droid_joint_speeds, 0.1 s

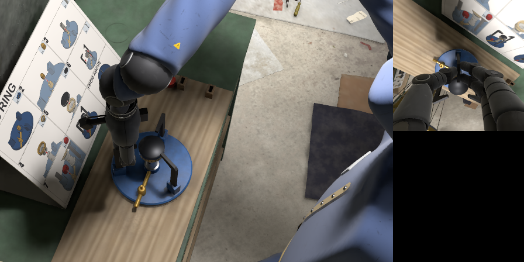R joints 138 -3 -119 112 -46 32 -114, 570 184 154, 3 -3 -100, 76 -65 4, 2, tips 0 -13 176, 15 11 178, -15 12 178. Torso joints 581. Camera 103 640 1428, 26 -40 -88, -78 -63 6

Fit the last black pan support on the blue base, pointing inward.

[-0.01, 0.00, 0.00, 0.00, 0.00, -0.02, 0.00, 1.00, 0.000, 0.000, 0.000, 0.000, 0.000, 0.000, 0.000, 0.000, 0.000, 0.000]
